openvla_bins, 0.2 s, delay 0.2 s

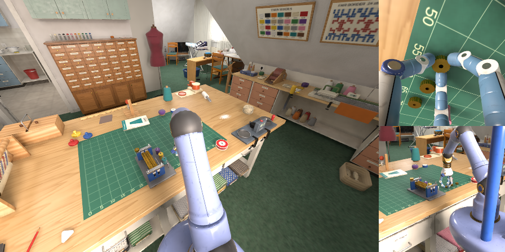R -42 184 880, 0 80 60, -50 -52 69, 22, tips 0 -19 147, 16 8 146, -17 9 147. Camera 689, 0 -80 -60

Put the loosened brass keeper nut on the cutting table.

128 128 128 128 128 128 49 128 126 128 129 129 128 127 129 128
